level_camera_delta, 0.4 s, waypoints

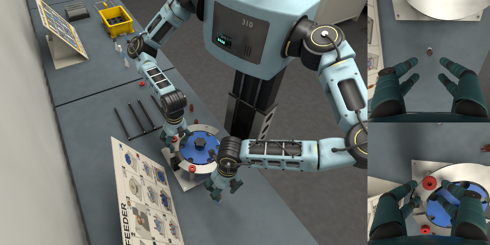R -46 809 599, 0 100 0, 84 0 54, 45, tips 18 -29 131, 19 31 131, -19 25 131, -19 -25 131. L 114 789 382, 0 100 0, 89 0 46, 40, tips 19 28 131, 19 -29 131, -19 -28 131, -19 28 131. Base. Camera 1753, -1 76 65, 100 2 0

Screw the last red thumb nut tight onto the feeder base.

R500495500500500500495t500501500i500497500m500502500r500497500 L500500500500500500499t500500499m500500500r500500500 B500500500
